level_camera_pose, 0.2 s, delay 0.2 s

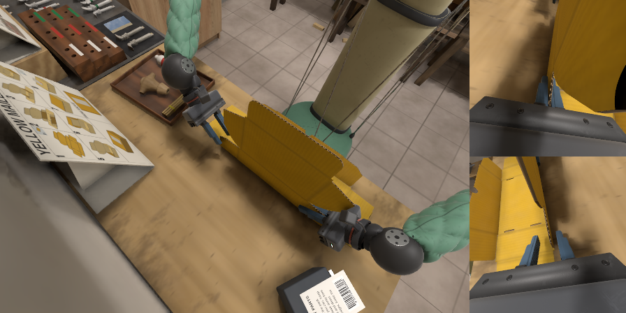R -9 556 355, 55 67 -50, -67 0 -74, 34. L 216 582 151, -61 57 55, 67 0 74, 2. Base. Camera 612, 4 89 46, 100 -5 0
R498639339555567450433500426034 L554646288439557555567500574002 B500500500

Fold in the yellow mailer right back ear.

R504644337544570444421500439034 L554646288439557555567500574000
